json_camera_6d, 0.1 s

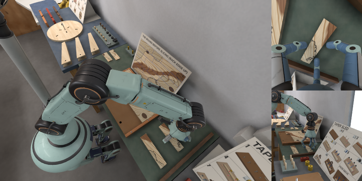R 189 229 653, -4 57 82, 83 -44 35, 58, tips 0 -37 139, 32 19 138, -32 19 139. Base. Camera 693, 0 -54 -84
{"arm": {"position": [0.189, 0.229, 0.653], "rotation": [-0.560, -0.695, 0.451, 0.828, -0.442, 0.346], "gripper": 0.058, "thumb": [0.000, -0.037, 0.139], "index": [0.032, 0.019, 0.138], "middle": [-0.032, 0.019, 0.139]}, "base": [0.000, 0.000, 0.000]}

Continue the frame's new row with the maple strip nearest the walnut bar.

{"arm": {"position": [0.188, 0.230, 0.655], "rotation": [-0.560, -0.695, 0.451, 0.827, -0.443, 0.346], "gripper": 0.058, "thumb": [0.000, -0.037, 0.139], "index": [0.032, 0.018, 0.139], "middle": [-0.032, 0.019, 0.139]}, "base": [0.000, 0.000, 0.000]}
